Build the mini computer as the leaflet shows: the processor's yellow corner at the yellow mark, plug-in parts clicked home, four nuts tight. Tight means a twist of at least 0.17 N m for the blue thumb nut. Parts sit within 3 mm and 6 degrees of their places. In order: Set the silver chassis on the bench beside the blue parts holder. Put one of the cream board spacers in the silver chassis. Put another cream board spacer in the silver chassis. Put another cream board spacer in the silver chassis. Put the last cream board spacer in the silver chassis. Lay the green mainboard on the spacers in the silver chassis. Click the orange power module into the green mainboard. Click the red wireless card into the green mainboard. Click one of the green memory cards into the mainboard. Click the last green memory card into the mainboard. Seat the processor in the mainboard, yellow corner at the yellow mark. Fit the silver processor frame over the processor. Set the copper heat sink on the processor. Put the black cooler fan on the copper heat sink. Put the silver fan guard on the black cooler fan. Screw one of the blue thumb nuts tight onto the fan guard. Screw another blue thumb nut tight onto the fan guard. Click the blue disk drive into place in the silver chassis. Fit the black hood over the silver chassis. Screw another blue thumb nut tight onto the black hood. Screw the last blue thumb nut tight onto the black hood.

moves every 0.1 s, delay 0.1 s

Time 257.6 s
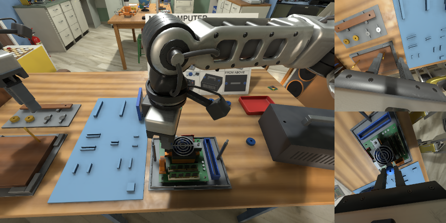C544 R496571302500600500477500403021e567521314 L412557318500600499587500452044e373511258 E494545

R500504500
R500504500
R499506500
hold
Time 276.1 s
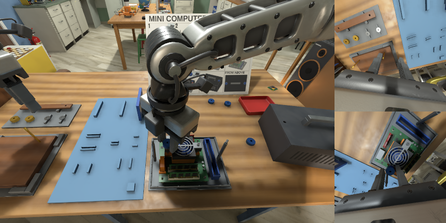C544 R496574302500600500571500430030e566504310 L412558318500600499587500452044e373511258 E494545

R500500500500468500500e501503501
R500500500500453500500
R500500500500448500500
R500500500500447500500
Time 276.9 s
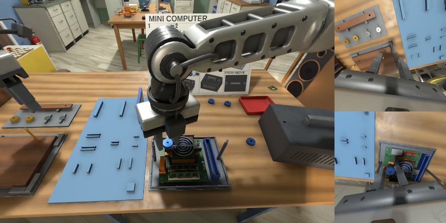C544 R496574302499600500588501547030e567510312 L412558318500600499587500452044e373511258 E494545

R500500500500447500500
R500500501500447500500
R500500501500447500500
R500500500500447500500
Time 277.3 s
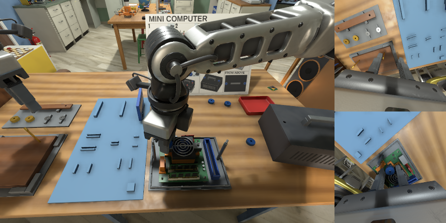C544 R496574302500600500529500596030e567513313 L412558318500600499587500452044e373511258 E494545

R500500500500448500500
R500500500500448500500e500504501
R500500500500447500500
R500500499500447500500
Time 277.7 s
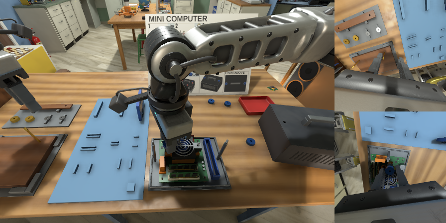C544 R496574302500600500454500589030e567516313 L412558318500600499587500452044e373512258 E494545

R500500499500447500500
R500500500500447500500
R499500500500447500500
R499500501500447500500e500504501
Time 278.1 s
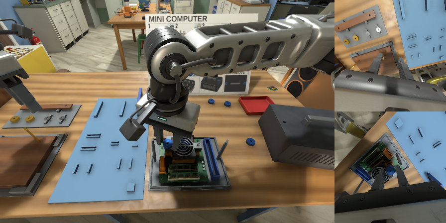C544 R496574302500600500405500531030e567519314 L412558318500600499587500452044e373511258 E494545

R500500501500448500500
R501500500500448500500
R500500500500447500500
R500500500500447500500
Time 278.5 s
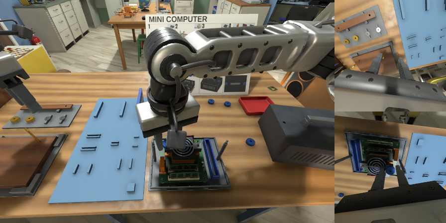C544 R496575302500600500411500455030e567521314 L412558318500600499587500452044e373512258 E494545

R500501500500447500500e499503500
R500501500500447500500
R500500500500447500500
R500499500500459500500
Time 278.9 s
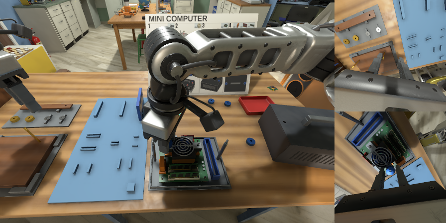C544 R496574302500600500468500405030e567523314 L412558318500600499587500452044e373511258 E494545

R500500501500480500500
hold
R500500500
R500500500500500500470
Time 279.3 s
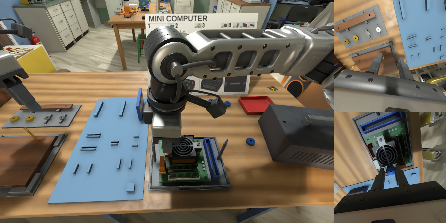C544 R496574302500600500495500400030e567524315 L412558318500600499587500452044e373511258 E494545

hold
R500500500
hold
R500500501501513500500
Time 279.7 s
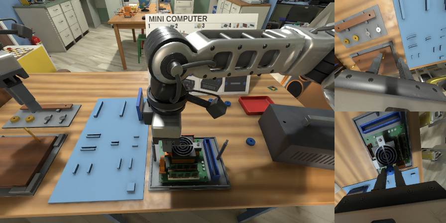C544 R496574302500600500495500400021e567524315 L412558318500600500587500452044e373511258 E494545

R500500501501535500500
R501499501500551500500e500493499
R501499500500556500500
R501499500500557499500
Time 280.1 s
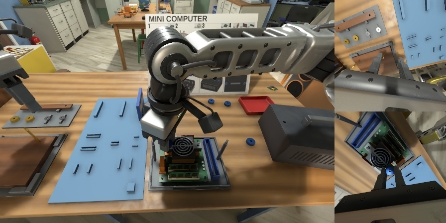C544 R496574302500600500445500417021e567523314 L412558318500600499587500452044e373512258 E494545

R500499500500557499500
R500499500500557500500e500492499
R501499500500557500500
R501499500500557500500
